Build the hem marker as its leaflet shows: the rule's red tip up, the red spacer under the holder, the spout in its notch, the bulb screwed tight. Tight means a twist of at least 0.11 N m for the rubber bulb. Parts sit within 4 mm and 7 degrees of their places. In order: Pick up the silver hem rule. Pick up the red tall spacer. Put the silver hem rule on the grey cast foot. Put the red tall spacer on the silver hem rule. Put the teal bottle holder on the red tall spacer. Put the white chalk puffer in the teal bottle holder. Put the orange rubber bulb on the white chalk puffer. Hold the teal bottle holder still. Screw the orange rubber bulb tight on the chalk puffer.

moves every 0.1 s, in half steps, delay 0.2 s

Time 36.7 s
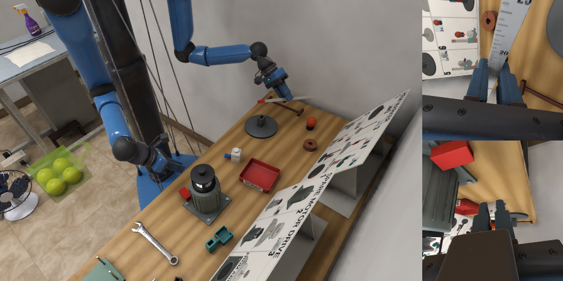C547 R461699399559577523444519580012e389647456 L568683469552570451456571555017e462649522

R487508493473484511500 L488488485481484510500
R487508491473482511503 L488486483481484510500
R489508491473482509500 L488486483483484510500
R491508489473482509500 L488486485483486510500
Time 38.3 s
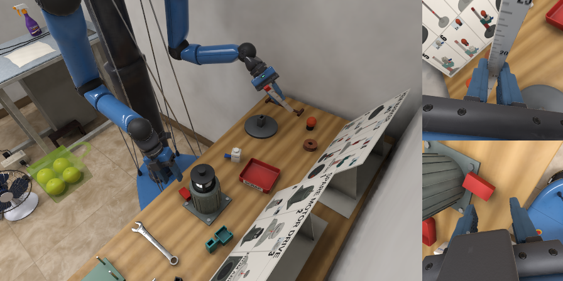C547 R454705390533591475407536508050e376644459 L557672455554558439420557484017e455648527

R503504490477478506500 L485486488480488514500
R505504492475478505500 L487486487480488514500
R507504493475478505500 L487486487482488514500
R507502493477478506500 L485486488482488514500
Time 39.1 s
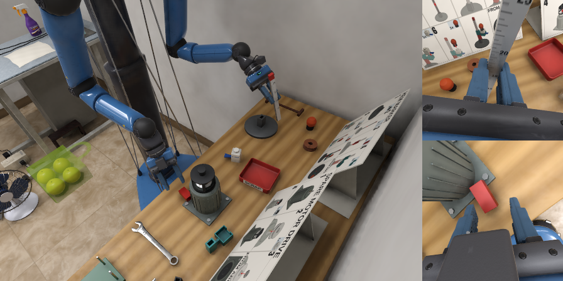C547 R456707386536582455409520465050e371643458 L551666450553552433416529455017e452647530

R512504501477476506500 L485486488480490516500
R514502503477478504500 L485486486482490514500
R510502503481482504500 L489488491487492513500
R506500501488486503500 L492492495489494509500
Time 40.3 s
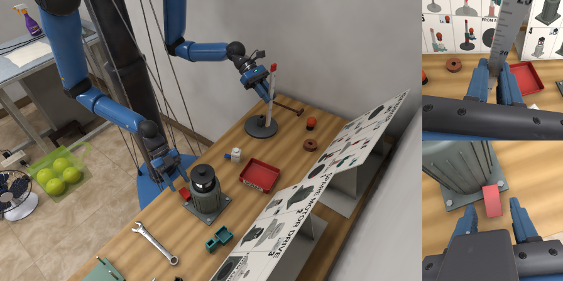C547 R461709386544571445422500437050e368642455 L546662446552547429419501441017e451646533

R509530487
R507520491
R502510496
hold
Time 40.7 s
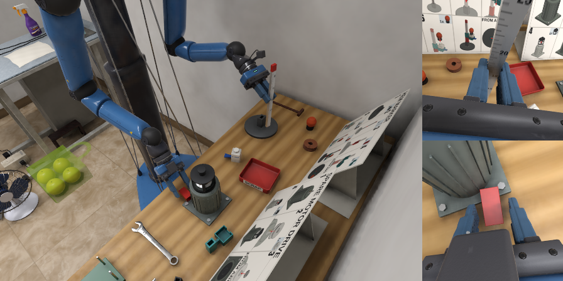C547 R463716383545571446423500436047e374644454 L546662446552547429419501441017e451646533

hold
hold
R500500500500500500460
R500500500500500500460
R500500500500500500460
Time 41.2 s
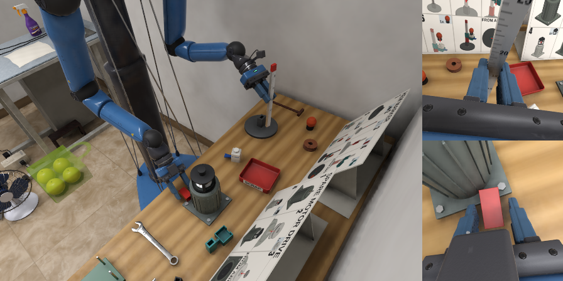C547 R464717382545571446423500436047e374645454 L546662446552547429419501441017e451646533

hold
hold
R500498500500500500464
hold
hold
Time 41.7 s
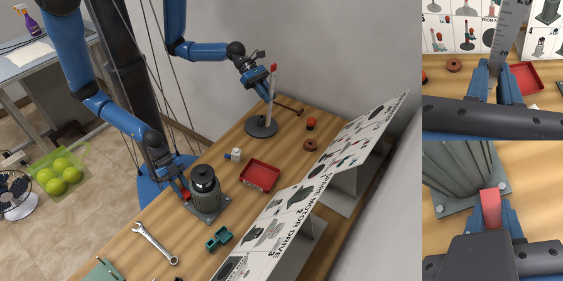C547 R464717382545571446423500436027e374645453 L546662446552547429419501441017e451646533

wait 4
R498480504
R495460512
R496448522498496502500
R499446526495492506500
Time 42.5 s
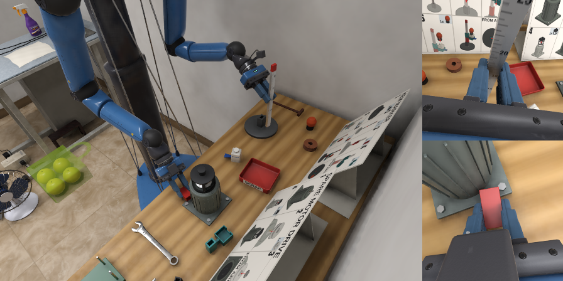C547 R463715383545571446423500436027e373644454 L546662446552547429419501441017e451646533

R502466520491486511500
R504492515486480515500
R509504511486476519500
R509504511486476521500
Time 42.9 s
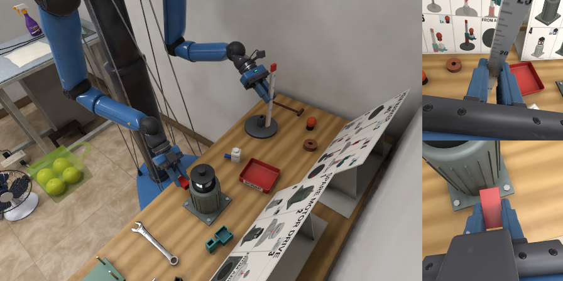C547 R463705387545571446427494432027e368642454 L546662446552547429419501441017e451646533

R507504509486476519500
R507504509486476519500
R505504509484476518500
R505504509484476518500
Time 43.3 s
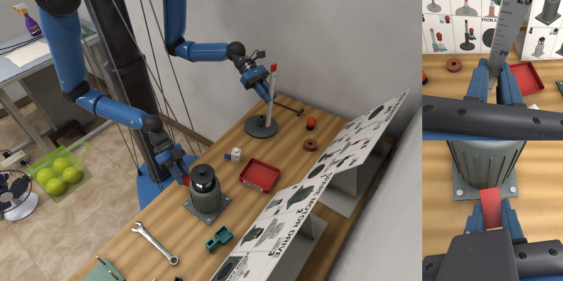C547 R465706390544572446443476421027e368643451 L546662445552547429419501441017e451646533

R507504509484476518500
R509504509484474518500
R509504511484474518500
R507504511484476518500
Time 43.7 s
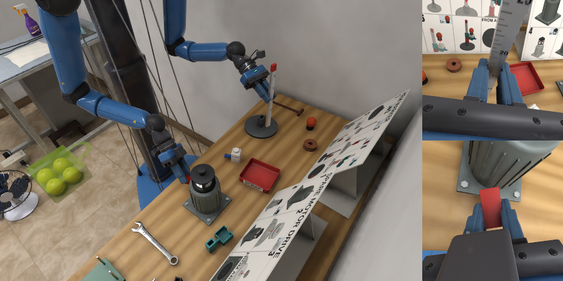C547 R467707392544572446463459416027e368643449 L546662446552547429419501441017e451646533

R507502511484476518500
R509500511484476518500
R509502511484476520500
R509504511484476520500
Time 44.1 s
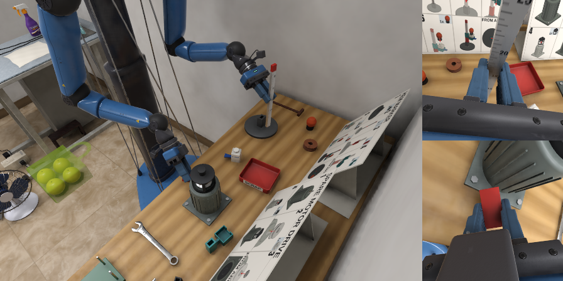C547 R469708394544571445487445418027e369644447 L546662446552547429419501441017e451646533

R509502511484476518500
R509500511484476516500
R509498511484476518500
R509500513484476518500
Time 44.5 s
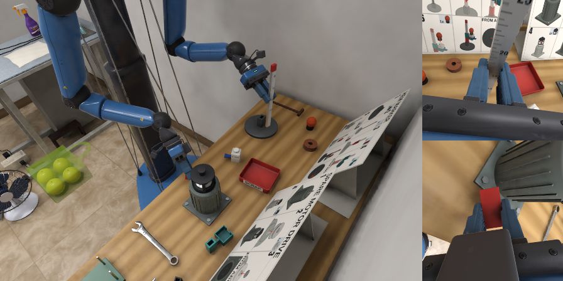C547 R471709397543571445511435425027e370644444 L546662446552547429419501441017e451646533

R507500513484476518500
R505500511482478518500
R507500511482476518500
R509500511484476518500
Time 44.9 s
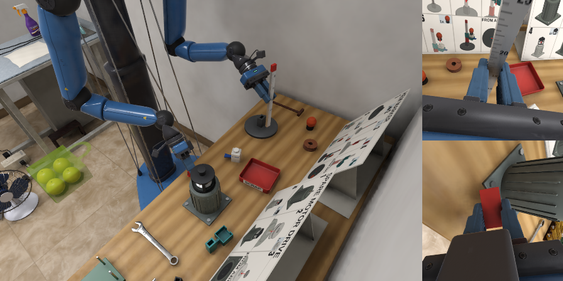C547 R473709400543570444537429440027e371645442 L546662446552547429419501441017e451646533

R509498511484476516500
R509498509482476516500
R509498511482476518500
R509498513482478518500
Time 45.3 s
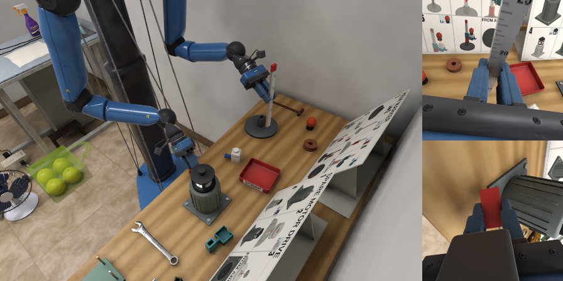C547 R475709402544569443554429455027e372645440 L546662446552547429419501441017e451646533

R509498513482478518500
R511498511482476518500
R511498513482476518500
R509496513480478516500
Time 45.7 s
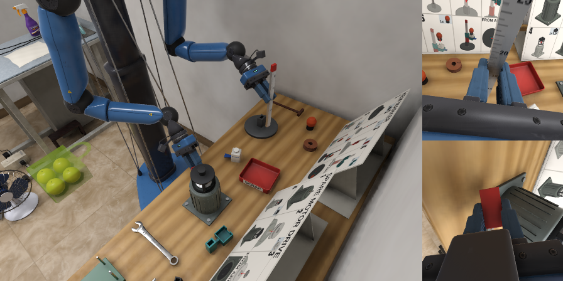C547 R477709404544567441571433477027e374646438 L546662446552547429419501441017e451646533

R509496513480478516500
R509498513482476518500
R509498513482478518500
R509494513480478518500
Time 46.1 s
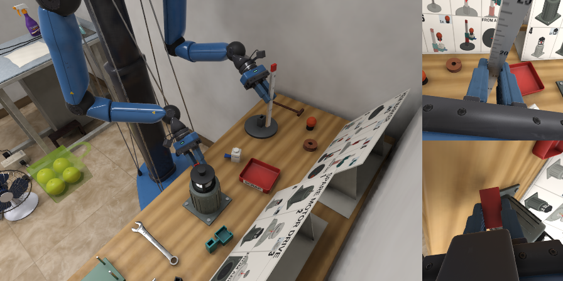C547 R479709407546565439581442500027e376646437 L546662446552547429419501441017e451646533

R508494515480478518500
R508496515480478516500
R509494513480478516500
R508492515480478518500
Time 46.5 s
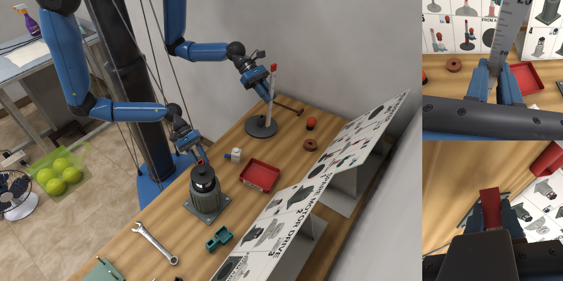C547 R481708410547563438587456522027e377647436 L546662446552547429419501441017e451646533

R510494515480478518500
R510496517480478516500
R508496517478478516500
R506496519478480516500
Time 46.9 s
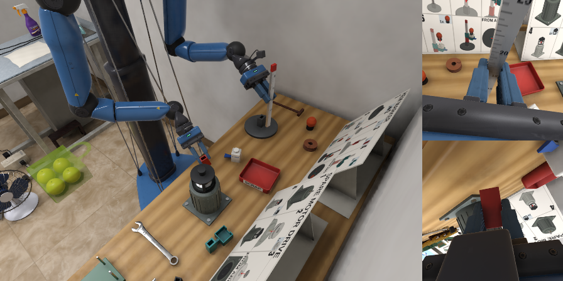C547 R483707414550560437586473543027e379647435 L546662446552547429419501441017e451646533

R506500517480482516500
R506508515482482514500
R505518509489488509500
R502526504496494504500
